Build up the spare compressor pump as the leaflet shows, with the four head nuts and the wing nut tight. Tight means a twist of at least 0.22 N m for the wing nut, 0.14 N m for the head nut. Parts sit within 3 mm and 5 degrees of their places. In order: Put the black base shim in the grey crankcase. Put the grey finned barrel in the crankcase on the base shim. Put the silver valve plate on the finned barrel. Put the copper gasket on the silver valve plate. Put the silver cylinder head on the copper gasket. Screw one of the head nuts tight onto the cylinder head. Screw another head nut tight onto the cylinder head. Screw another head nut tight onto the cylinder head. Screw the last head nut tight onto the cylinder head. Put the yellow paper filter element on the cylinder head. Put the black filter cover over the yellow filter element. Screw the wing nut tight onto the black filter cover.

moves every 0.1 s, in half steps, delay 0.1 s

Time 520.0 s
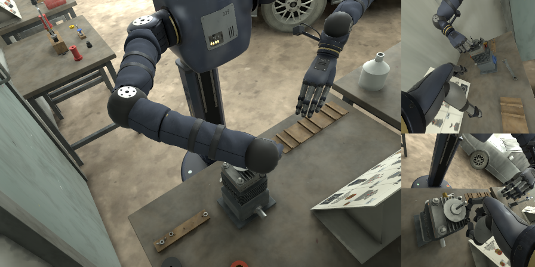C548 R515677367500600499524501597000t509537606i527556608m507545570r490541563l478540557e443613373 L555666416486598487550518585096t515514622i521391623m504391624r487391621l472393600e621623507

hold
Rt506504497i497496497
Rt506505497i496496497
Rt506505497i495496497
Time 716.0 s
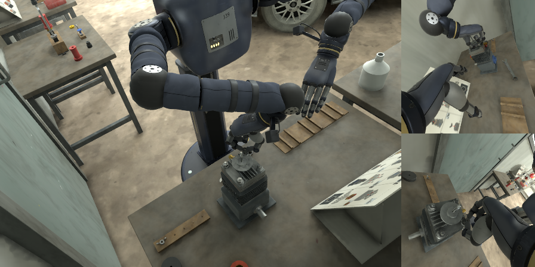C548 R505674382497600497405498531002t518534606i518557608m507544565r490542558l478541552e458604376 L555666416486598487550518585096t515514622i521391623m504391624r487391621l472393600e621624507

hold
R500504500t500502499i501495499
Rt501503499
hold
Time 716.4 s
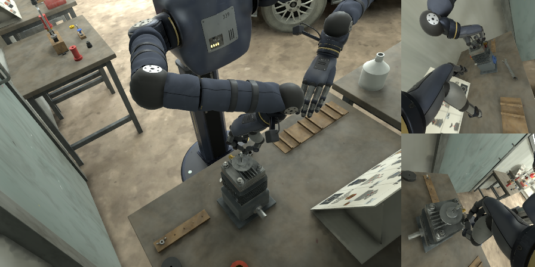C548 R505674382497600497405498531000t517535605i519553607m507544565r490542558l478541552e458604376 L555666416486598487550518585096t515514622i521391623m504391624r487391621l472393600e621624507

Rt500503500i500498500
Rt500502500
Ri500498500
Rt500502500i500498500
Rt500502499
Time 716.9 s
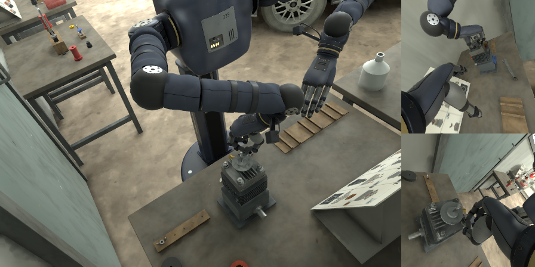C548 R505674382497600497405498531000t517537605i520551607m507544565r490542558l477541552e458604376 L555666416486598487550518585096t515514622i521391623m504391624r487391621l472393600e621624507

hold
Ri500497499
Rt501502499i500500499m499500502r500500501l501499501
Rt500498500i499506500m499500506r500499505l501499504
Rt500494502i498511501m499499507r500498507l501499505
Rt500492502i498511501m500500503r500499506
Rt500493502i499509501m500500502r500499503l501500502
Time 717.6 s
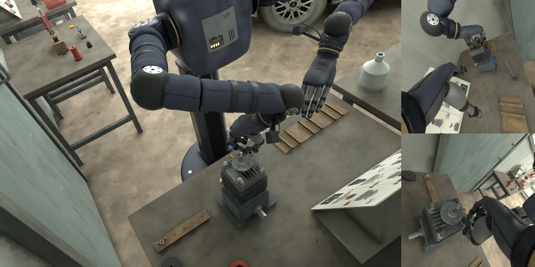C548 R505675382497600497405498531000t518536605i519557607m507543570r490541563l478540556e458604376 L555666416486598487550518585096t515514622i521391623m504391624r487391621l472393600e621624507

Rt500497500i500503500m500500502l501500502
Rm500500503r500500501
Ri500499500
Rt500501500l500499501
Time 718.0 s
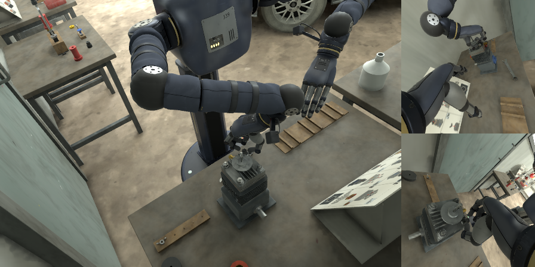C548 R505675382497600497405498531008t517530606i518564608m507543574r490540566l479540559e458604376 L555666416486598487550518585096t515514622i521391623m504391624r487391621l472393600e621624507

hold
R498500501501500497500
R498502501502498496500
R498504501505496497500
R498506501505494497500
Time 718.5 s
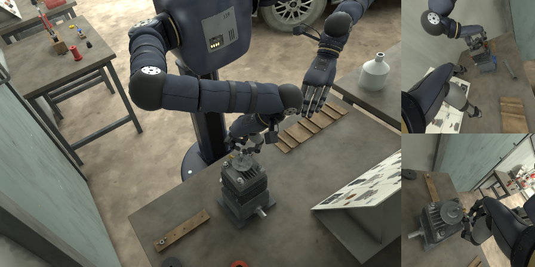C548 R505675382499600498405500530008t518531606i518564608m507543574r490540566l478539560e458604376 L555666416486598487550518585096t515514622i521391623m504391624r487391621l472393600e621624507

hold
hold
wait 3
Rt500504500i500495500
hold
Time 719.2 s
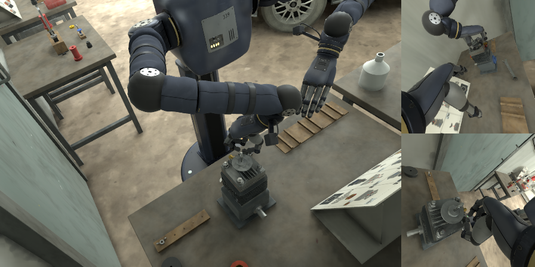C548 R505676382500600500404500528007t518531607i518563608m507543574r490540566l478539560e457605376 L555666416486598487550518585096t515514622i521391623m504391624r487391621l472393600e621624507

Ri501495500
Rt500498500i501495500
Ri501495500
Rt500501499i500499499r500500499l501500499
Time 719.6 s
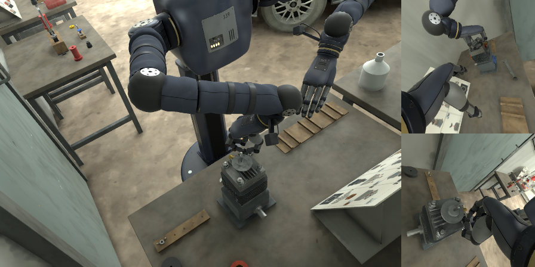C548 R505676382500600500404500528003t517532607i519558608m507543574r490540566l478539560e457605376 L555666416486598487550518585096t515514622i521391623m504391624r487391621l472393600e621624507

Rt500504497i500497497m500500497r500500497l501501498
R502500499l501500497
Rt501505498i501495498m500500497r500500497l501500497
Rt500503499m500500497r500500497
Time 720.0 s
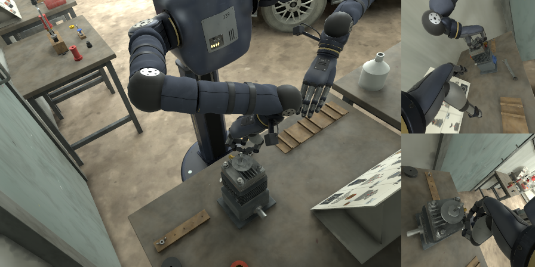C548 R505676382500600500404500528001t518534605i518558608m507543571r490540564l479539557e457605376 L555666416486598487550518585096t515514622i521391623m504391624r487391621l472393600e621624507

Rm500500497r500500497l500500497
Rm500500497r500500497
hold
Rm500500497r500501497l500501498
hold
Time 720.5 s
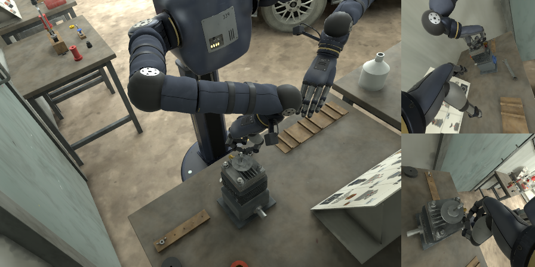C548 R505675382500600500404500528001t518534606i519558608m507543567r490540560l479539554e457605376 L555666416486598487550518585096t515514622i521391623m504391624r487391621l472393600e621624507

Rm500500497l500501498
Rm500501498r500501499l500501499
hold
hold
Rm500501499r499501499l500501499
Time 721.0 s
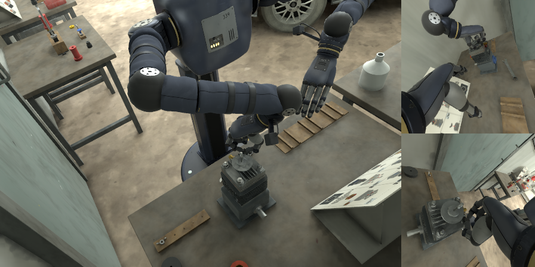C548 R505675382500600500404500528002t518534606i519558608m507545563r490542557l478541551e457605376 L555666416486598487550518585096t515514622i521391623m504391624r487391621l472393600e621624507

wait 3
Rt501504498i501497498m500500501r500500501l500500501
Rt500499500i500504500m500500502r500499502
Rt500498500i501505500m500500503r500499503l500499502
Rt496498500i503504500l501499502
Rt493500500i507500500m500500502r500500502
Rt491501500i508497500m500499502l501500501
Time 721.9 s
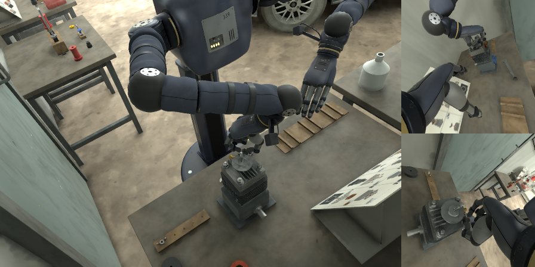C548 R505676382500600500404500528006t517532606i520562608m507545565r490541559l478541553e457605376 L555666416486598487550518585096t515514622i521391623m504391624r487391621l472393600e621624507

Rt493502500i506496500r500500502l500500501
Rt497503500i501495500m500500502l500500501
Rt502506499i497493498l500500501
Rt505508498i495492497
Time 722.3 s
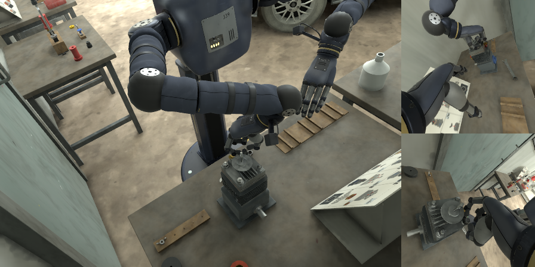C548 R505676382500600500404500528002t508534606i528558608m507544568r490541561l478541554e457605376 L555666416486598487550518585096t515514622i521391623m504391624r487391621l472393600e621624507

Rt506505499r500500501
Ri497495498l500500501
Rt506504498i497495497
Rt506504498i496495497m500500501
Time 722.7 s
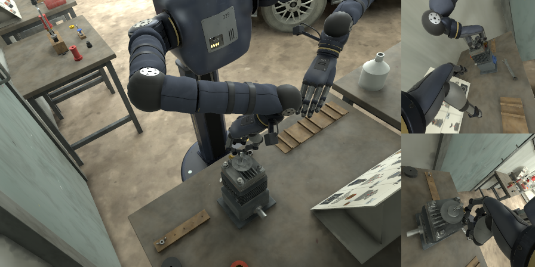C548 R505675382500600500404500528000t510537606i526556609m507545568r490541562l478541555e457605376 L555666416486598487550518585096t515514622i521391623m504391624r487391621l472393600e621624507

Rt507504497
Rt507505497i496495497
Rt507505497i497495497
Rt506506497
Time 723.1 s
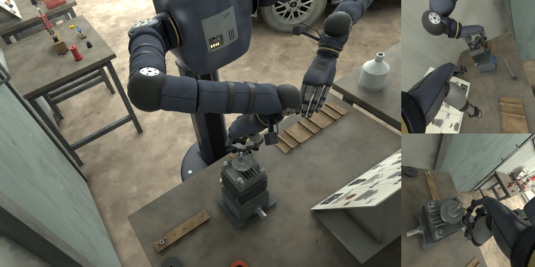C548 R505675383500600500404500528001t513534607i522557609m507545569r490541562l478541556e457605376 L555666416486598487550518585096t515514622i521391623m504391624r487391621l472393600e621624507

Rt505506497
Rt502500499i499501499
Rt502498499i499504499
Rt501497500i498505500
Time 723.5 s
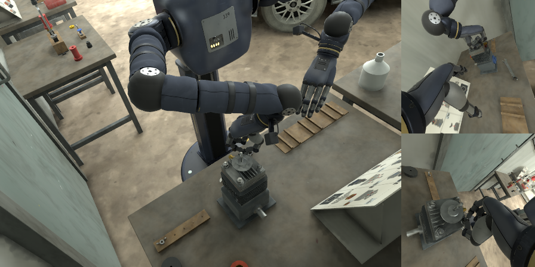C548 R505675383500600500404500528002t518534606i519558609m507545569r490541562l478541556e457605376 L555666416486598487550518585096t515514622i521391623m504391624r487391621l472393600e621624507

Rt499498500i501503500
Rt494500500i505500500
Rt490501500i509498500
Rt490502500i508496500
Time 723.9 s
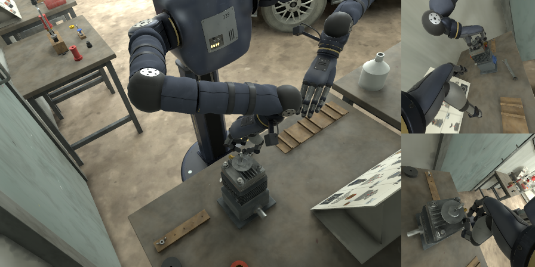C548 R505676382500600500404500528006t516532606i520562608m507545569r490541562l478541556e457605376 L555666416486598487550518585096t515514622i521391623m504391624r487391621l472393600e621624507

Rt495503500i505496500
Rt500505500i499494499
Rt505507499i496492498
Rt505507498i495493497
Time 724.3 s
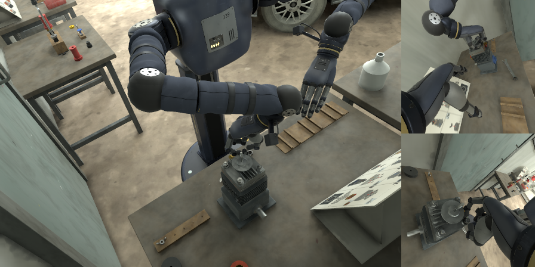C548 R505676382500600500404500528001t508535606i528557608m507545569r490541562l478541556e457605376 L555666416486598487550518585096t515514622i521391623m504391624r487391621l472393600e621624507

Rt505505499
Rt506504498
Ri497495497
Rt507504497i496495497
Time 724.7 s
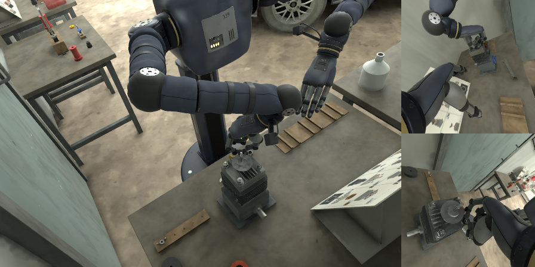C548 R505675382500600500404500528000t509537607i525556609m507545569r490541562l478541556e457605376 L555666416486598487550518585096t515514622i521391623m504391624r487391621l472393600e621624507

Rt508504497
Ri496495497
Rt507506497
hold
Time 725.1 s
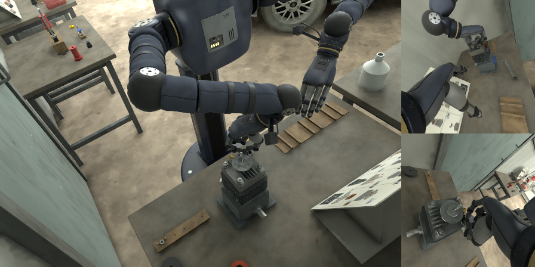C548 R505675383500600500404500528002t514534607i521557609m507545569r490541562l478541556e457605376 L555666416486598487550518585096t515514622i521391623m504391624r487391621l472393600e621624507

Rt504506497
Rt502499499i499502499
Rt502498499i499505499
Rt500498500i500505500
